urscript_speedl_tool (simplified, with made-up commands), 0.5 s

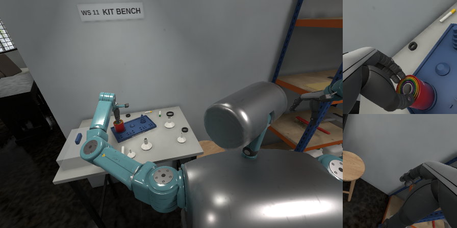R 570 393 573, 0 100 0, -7 0 100, 96, tips 15 -12 123, 21 106 124, 4 106 125. L -353 522 782, -3 100 1, 32 2 -95, 34, tips 15 -22 124, 21 -71 125, 4 -72 125. Base. Camera 616, -2 53 85, 100 4 0

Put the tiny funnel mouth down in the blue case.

right: speedl(in_tool([0.000, 0.000, 0.000, 0.00, 0.00, 0.00]), a=5)
right: rq_move(0)
right: set_thumb([0.000, 0.000, 0.000])
right: set_index([0.000, 0.000, 0.000])
right: set_middle([0.000, 0.000, 0.000])
left: speedl(in_tool([0.003, 0.038, -0.052, -0.03, 0.05, 0.13]), a=5)
left: rq_move(165)
left: set_thumb([0.000, -0.002, 0.000])
left: set_index([0.000, -0.002, 0.000])
left: set_middle([0.000, 0.002, 0.000])
set_base([0.000, 0.000, 0.000])
